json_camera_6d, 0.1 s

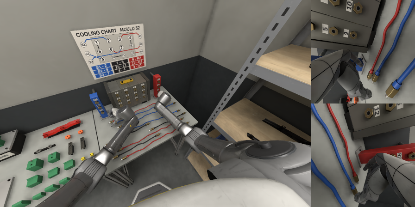R 88 -46 970, 48 22 85, -61 -62 50, 52, tips 11 5 134, 17 98 136, 7 47 80, -11 44 71. L -338 129 804, -60 70 39, 42 69 -60, 51, tips 11 -5 134, 16 -99 135, 7 -47 81, -11 -44 71. Base. Camera 710, 0 -69 -73
{"right": {"position": [0.088, -0.046, 0.970], "rotation": [-0.631, 0.758, 0.166, -0.608, -0.616, 0.502], "gripper": 0.052, "thumb": [0.011, 0.005, 0.134], "index": [0.017, 0.098, 0.136], "middle": [0.007, 0.047, 0.080], "ring": [-0.011, 0.044, 0.071]}, "left": {"position": [-0.338, 0.129, 0.804], "rotation": [0.687, 0.191, 0.702, 0.417, 0.687, -0.595], "gripper": 0.051, "thumb": [0.011, -0.005, 0.134], "index": [0.016, -0.099, 0.135], "middle": [0.007, -0.047, 0.081], "ring": [-0.011, -0.044, 0.071]}, "base": [0.000, 0.000, 0.000]}

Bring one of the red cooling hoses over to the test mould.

{"right": {"position": [0.087, -0.048, 0.972], "rotation": [-0.631, 0.758, 0.166, -0.608, -0.615, 0.502], "gripper": 0.041, "thumb": [0.014, 0.015, 0.126], "index": [0.016, 0.093, 0.133], "middle": [0.007, 0.047, 0.080], "ring": [-0.011, 0.044, 0.071]}, "left": {"position": [-0.340, 0.127, 0.806], "rotation": [0.687, 0.190, 0.702, 0.417, 0.688, -0.594], "gripper": 0.038, "thumb": [0.014, -0.015, 0.125], "index": [0.016, -0.089, 0.130], "middle": [0.007, -0.047, 0.081], "ring": [-0.011, -0.044, 0.071]}, "base": [0.000, 0.000, 0.000]}
